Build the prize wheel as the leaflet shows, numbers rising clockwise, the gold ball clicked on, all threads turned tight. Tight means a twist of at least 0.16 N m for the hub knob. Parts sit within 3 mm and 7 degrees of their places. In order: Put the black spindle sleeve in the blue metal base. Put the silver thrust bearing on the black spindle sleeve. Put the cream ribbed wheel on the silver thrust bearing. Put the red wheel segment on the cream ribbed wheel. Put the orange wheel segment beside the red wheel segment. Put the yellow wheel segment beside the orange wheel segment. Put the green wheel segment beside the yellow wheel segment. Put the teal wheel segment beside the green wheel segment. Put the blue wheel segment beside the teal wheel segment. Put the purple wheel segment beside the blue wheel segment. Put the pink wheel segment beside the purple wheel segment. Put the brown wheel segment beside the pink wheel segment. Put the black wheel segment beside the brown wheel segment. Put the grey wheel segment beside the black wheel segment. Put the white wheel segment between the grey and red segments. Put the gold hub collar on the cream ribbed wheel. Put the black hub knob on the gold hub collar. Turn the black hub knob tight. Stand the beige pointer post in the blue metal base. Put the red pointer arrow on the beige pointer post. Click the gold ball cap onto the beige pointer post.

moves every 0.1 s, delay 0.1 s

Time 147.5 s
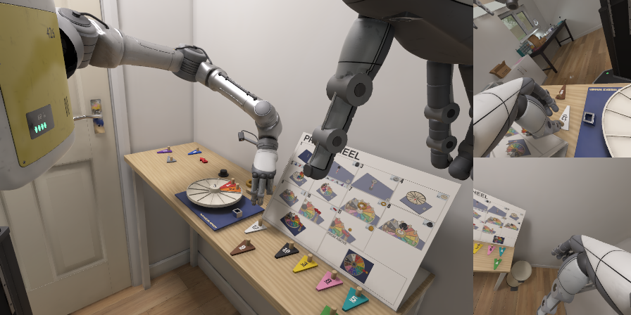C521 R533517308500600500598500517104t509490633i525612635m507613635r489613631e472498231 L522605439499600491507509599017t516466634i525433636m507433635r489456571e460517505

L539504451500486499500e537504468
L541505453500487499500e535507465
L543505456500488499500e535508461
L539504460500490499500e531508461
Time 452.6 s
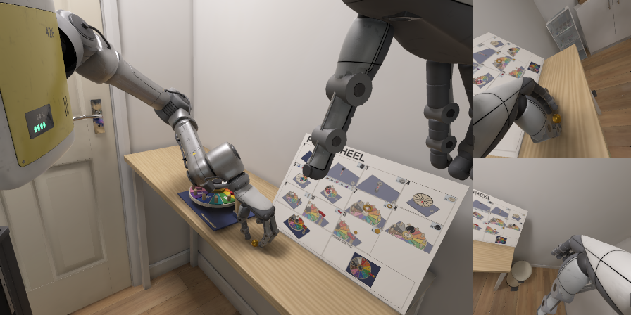C521 R533517308500600500598500517104t509490633i525612635m507613635r489613631e472498231 L519621415503600499411503545025t515470633i526429634m507428634r489457570e446552499

Lt500499501i500502501m500503501
Lt501496500i500504500m500505500
Lt501495500i500506500m500506500
Lt501495500m500505500
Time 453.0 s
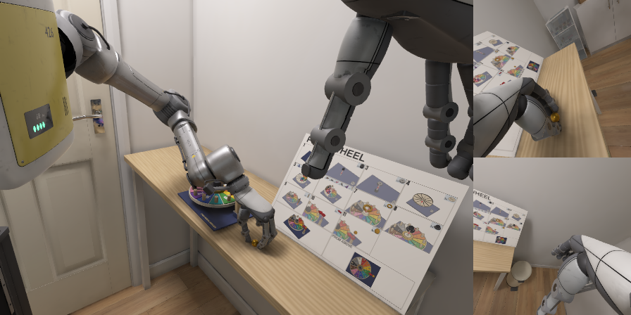C521 R532517308500600500598500517104t509490633i525612635m507613635r489613631e472498231 L519622415503600499411503545021t515469634i526432635m507433635r489457571e445554498

Lt501495500i500505500m500505500
Lt501494500i500506500m500506500
Lt500498500i500506500m500506500
Lt501495499i499502499m500502499
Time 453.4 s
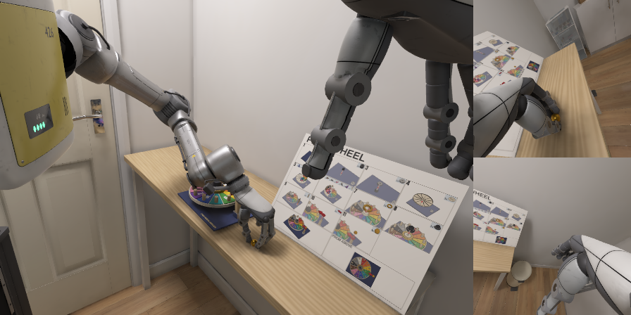C521 R532517308500600500598500517104t509490633i525612635m507613635r489613631e472498231 L519622415503600499411503545013t515468635i526438636m507438636r489457571e445554498

L497498503t501489497i499503498m500503497r500500498
L494491510t502483494i498505497m499505496r500500497
L490479519t502482495r500500497
L485465529t502484495i498508497m499507497r500500497e487464528
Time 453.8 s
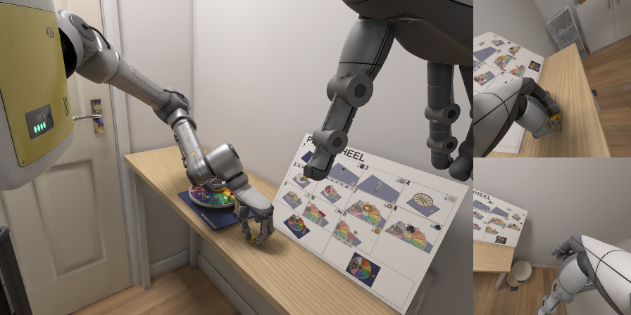C521 R533517308500600500598500517104t509490633i525612635m507613635r489613631e472498231 L518618419503600499411504545011t516465634i526437636m506438635r489457569e443550502

L481456537t501485496i499509497r500500497
L480452541t501486496r500500497
L480454541t501485496r500500497
L481456539t501485496i498509497r500499497
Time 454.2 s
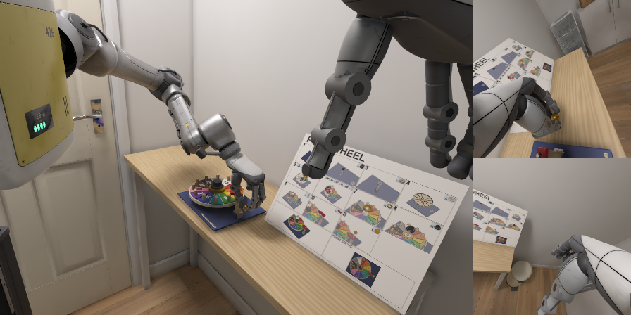C521 R532517308500600500598500517104t509490633i525612635m507613635r489613631e472498231 L512602433504600499411504545011t516465634i526438636m506439635r489456565e437536513

L483466533t501485495r500499497
L487483524t501485495r500499497
L493499514t501485495r500499498
L497508506t501485496
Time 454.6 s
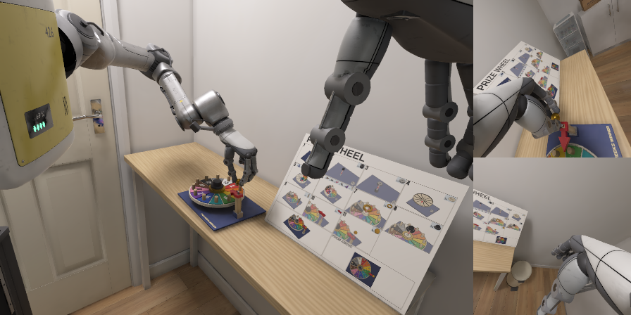C521 R532517308500600500598500517104t509490633i525612635m507613635r489613631e472498231 L506591445504600498411504545011t516465634i526438636m506439635r489455562e426519521

L499509501t501485496r500498499
L499507500t501485496
Lt501485495
Lt501485495
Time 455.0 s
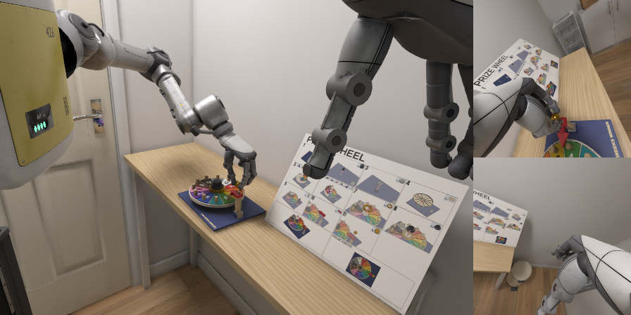C521 R533517308500600500598500517104t509490633i525612635m507613635r489613631e472498231 L506595446503600498411504545011t516465635i526438636m506439635r489453560e425520521

Lt500485495
L499500500t500485496
Lt500485496
Lt500485496
